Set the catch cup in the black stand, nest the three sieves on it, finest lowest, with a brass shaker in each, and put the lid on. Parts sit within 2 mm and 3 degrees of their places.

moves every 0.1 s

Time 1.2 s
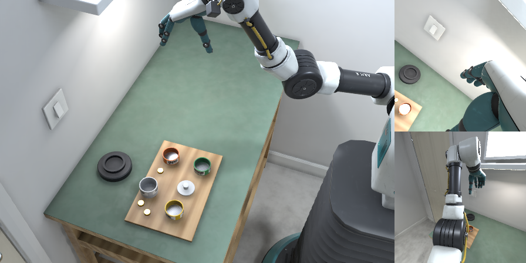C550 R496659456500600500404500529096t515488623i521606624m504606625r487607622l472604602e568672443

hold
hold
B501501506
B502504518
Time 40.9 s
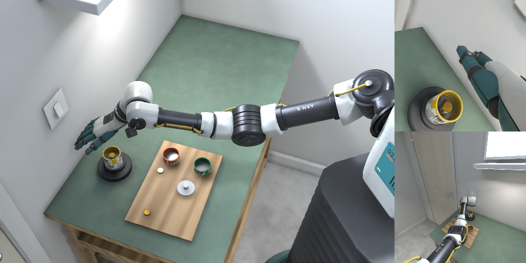C550 R437748445500600500400500494025t561601574i527640600m504643612r483636606l459618590e539714437

Rt483482519i503478517m501397476r506406490l512435507
Rt478482514i501477515m501422442r506415450l517422474
Rt482488506r504455443l513447452
Rt489494502i500491504
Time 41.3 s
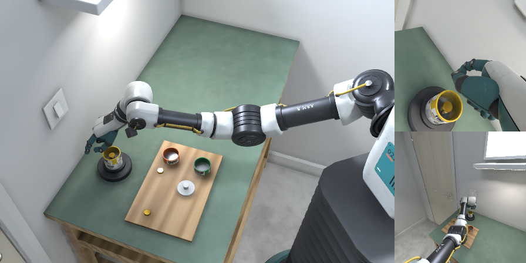C550 R437749445500600500400500494000t537582594i529614620m505540571r490536572l475537572e539714437

Rt496496501m500500493l503500486
Rt499498500m500500498r500501495l501501495
R506498500r499502496
R513498502t499499500
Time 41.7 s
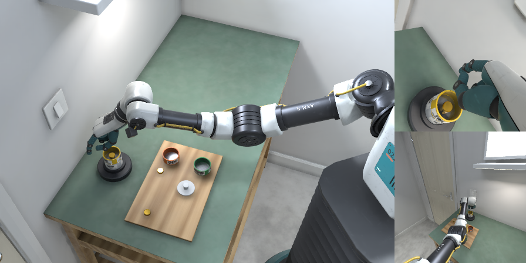C550 R438748445500600501400500494000t533579594i529610621m505540564r490537560l478537555e540715437

R522500505
R531501508
R533504509
R530509507
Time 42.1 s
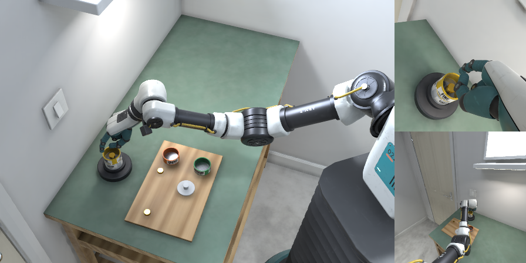C550 R448750448499600501400499494000t532578595i529610621m505540564r490538559l478538555e548725446

R520513504
R508513502
R501509501
hold
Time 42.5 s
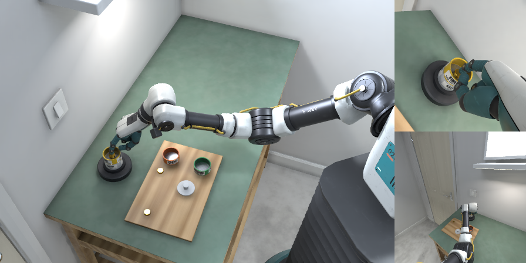C550 R453755450500600501400500494000t532578595i529610621m505540564r490538559l478538555e553729449

hold
hold
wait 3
R501500499
R501501499
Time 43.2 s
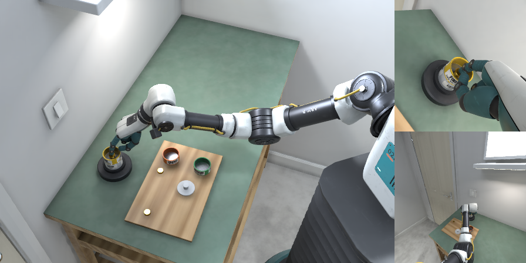C550 R452756450500600500400500494000t532578595i529610621m505540564r490538559l478538555e553729449

R502501499
R502500499
Ri500499501
hold
R502499498i499499501
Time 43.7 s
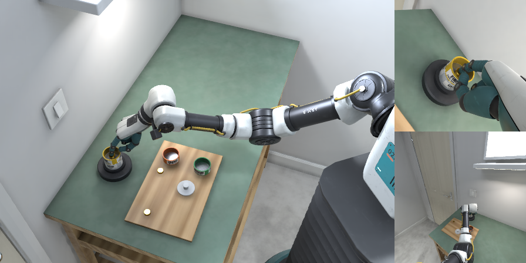C550 R453756450500600500400500494000t532578595i529611621m505540564r490538559l478538555e554730449

R503499497
Ri500498501
Ri500498501
Ri501498501
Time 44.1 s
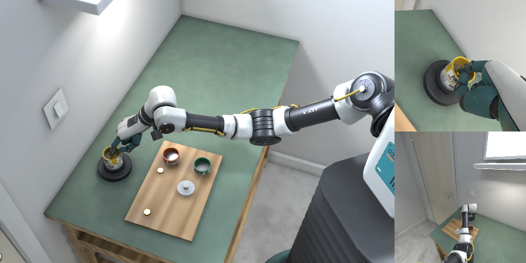C550 R453756449499600500400499494000t532578595i528611621m505540564r490538559l478538555e554730449

hold
Ri501499500
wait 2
R502492499i500497500
R502487499i500497501
R501482499
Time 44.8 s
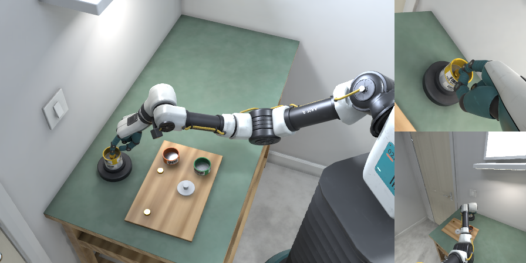C550 R453754449500600500400500494000t532578595i529609622m505540564r490538559l478538555e554730449

R502482499i500501500
R502487499
R501493499
hold
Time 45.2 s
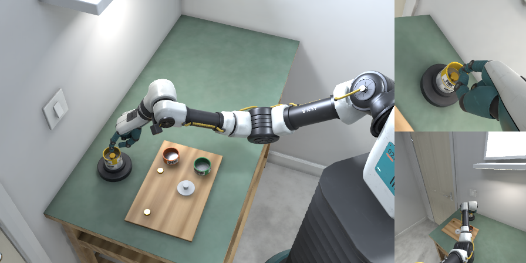C550 R453750449500600500400500494000t532578595i529609621m505540564r490538559l478538555e552729450

hold
hold
Rt500498502
R502498499t499485515i498499501m500499512
Rt494453531i497498502m500510541r500500502l501500501
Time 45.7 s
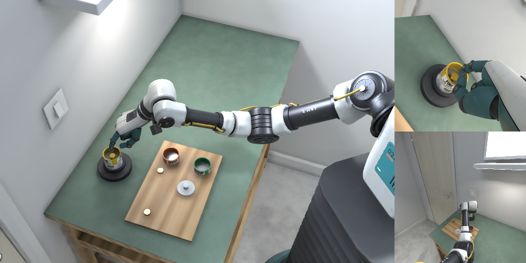C550 R453750449500600500400500494000t532570604i528609622m505538571r490538559l478538555e552728449

Rt488426528i496497503m500541557r500501504
Rt487434514i497497502m501564545r500502506l501500502
Rt488453499m501556520l500501504
Rt493477495r500501503l500501503
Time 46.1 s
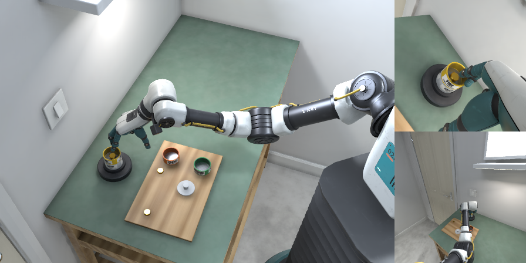C550 R453750449500600500400500494093t517495625i524606624m506601626r490540565l478538558e552729449

Ri499500500m500511499
Rl501501501
hold
R505497499t500510501i500488501m500488500
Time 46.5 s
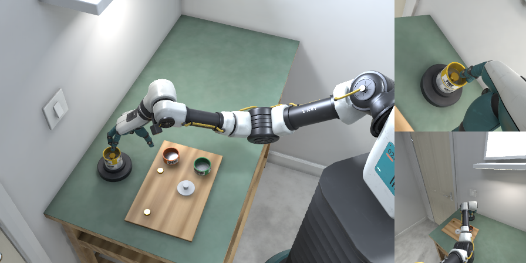C550 R453750449500600500400500494096t515489623i523606624m506606625r490540566l479539560e552729449

R512496498
R524498496t500509501i500488500m500488500
R538501495t500507500i500496500
R547504494t500506500m500498500
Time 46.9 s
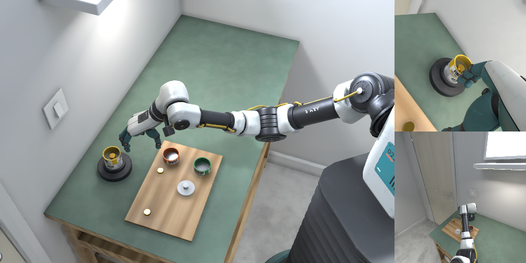C550 R464750447499600501400499494076t515501624i523592625m506592625r490540566l479539560e559733455

R553504492t500514501i500494501m500494500r500501498l500500498
R554505491t500501500i500499500m500498500r500501500l501500500
R553506490r500500501l500500501
R553507490l500500501
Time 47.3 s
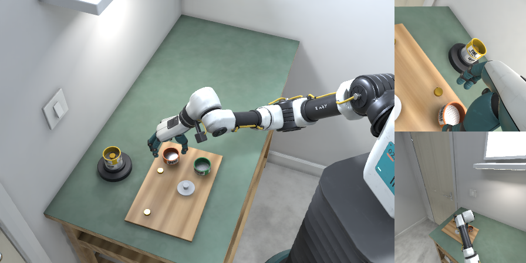C550 R485753444499600501400499494070t515505624i523590626m506590625r490540566l479539560e577738468

R554507491
R553506493
R547505494
R535506494
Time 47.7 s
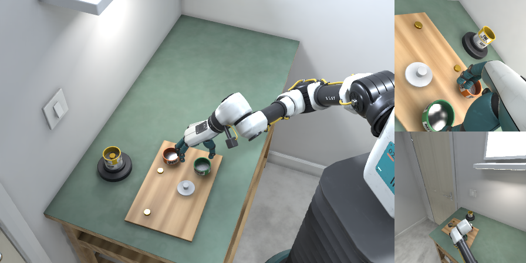C550 R505756442499600501400499494072t515503624i523591626m506590625r490540566l478539560e593732484

R519511495
R507512496
hold
hold
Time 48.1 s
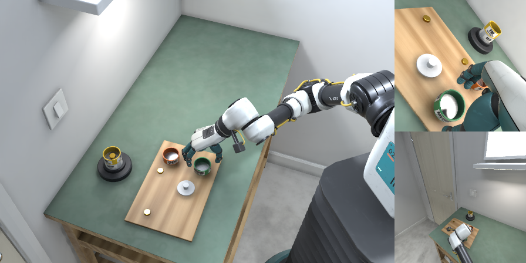C550 R508760441500600500400500494072t515503624i523591626m506590625r490540566l478539560e598733485

hold
hold
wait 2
R499499498
R498499498
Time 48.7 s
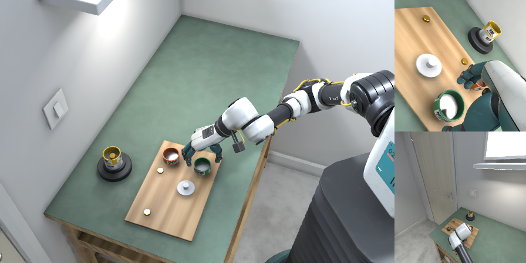C550 R508760441500600500400500494072t515503624i523591626m506590625r490540566l478539560e598733485

R498500498
hold
R500499498
hold
R500499499
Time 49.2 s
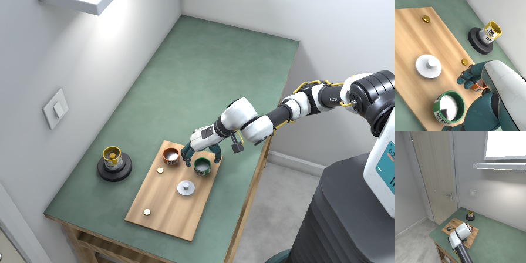C550 R508760441500600500400500494072t515503624i523591626m506590625r490540566l478539560e597734484

R499504500
R499511501
R499514501
R499513500
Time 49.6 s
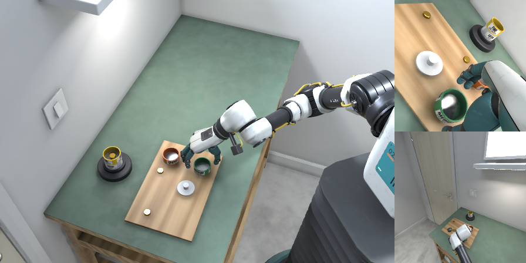C550 R507764442500600500400500494072t515503624i523591625m506590625r490540566l478539560e599736482

R499508499
hold
hold
hold
Rt500512500i500490500m500489500
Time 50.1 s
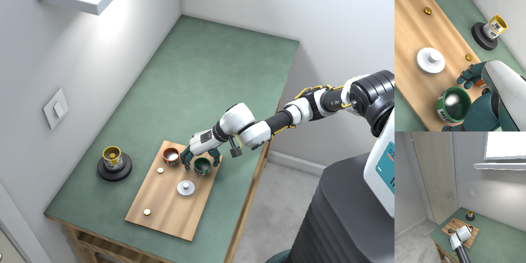C550 R507766442500600500400500494072t515503624i523591625m506590625r490540566l478539560e600737481

Rt500514500i500489500m500488500
Rt500513500i500489500m500488500
Rt500501500i500500499m500499500
Rt500504500i500499500m500499500r500500499l501500499
Rt500510499i500497500m500497499r500500497l501500497
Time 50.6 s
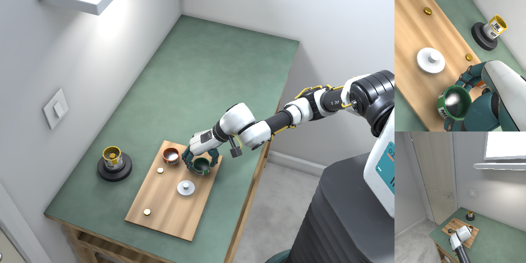C550 R507766442500600500400500494052t515514624i524581625m506580625r490540566l479539560e600737481

Rt500512499i500495500m500495499
Rt501513498i499492499m500492498r500500497l501500497
Rr500500497l501500497
hold
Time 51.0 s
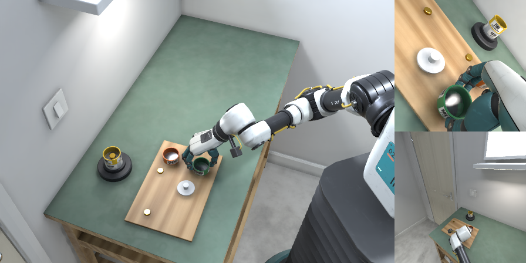C550 R507766442500600500400500494049t515516624i524580625m506579625r490540562l479539556e600737481

R500495498r500500497l500500498
R499487498r500501497l500500498
R492479498
R479474500m500493499r500501497l500501498
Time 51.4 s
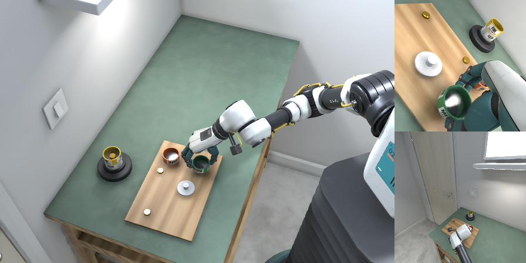C550 R506762442500600500400500494049t515516624i524580625m506579625r490540559l479539553e597735482

R465474501
R454477502
R448482501r500501499l500501499
R445484501
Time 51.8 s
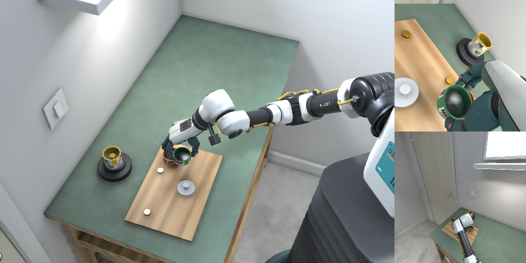C550 R489753443500600500400500494049t515516624i524580625m506579625r490541557l478540552e581738472

R445484501
R446484501r499501499l500501500
R448484501
R449484501
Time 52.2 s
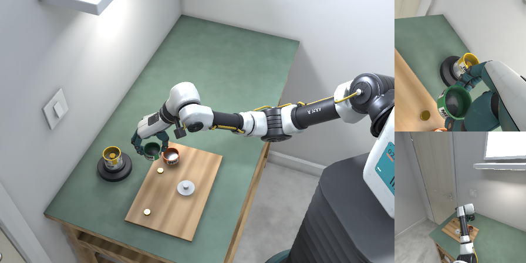C550 R467747443501600500400501494049t515516624i524580625m506578625r490542556l478542551e561735455

R450485501
R449486501
R451489502
R456497502
